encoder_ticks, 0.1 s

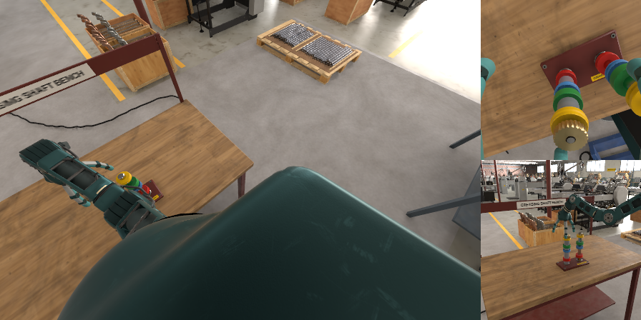R joints -9 47 66 11 -74 164, 666 117 240, 1 0 -100, -90 -44 -1, 148, tips 0 -85 153, 73 42 152, -71 41 153. Torso joints 775. Base. Camera 71 -51 852, 31 -38 -87, -78 -63 0
1942,2581,2797,2174,1210,3915,148,0,-85,153,73,42,152,-71,41,153,775,0,0,2048

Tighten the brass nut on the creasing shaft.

1943,2579,2800,2178,1208,3909,148,0,-82,153,70,40,153,-69,40,153,775,0,0,2048
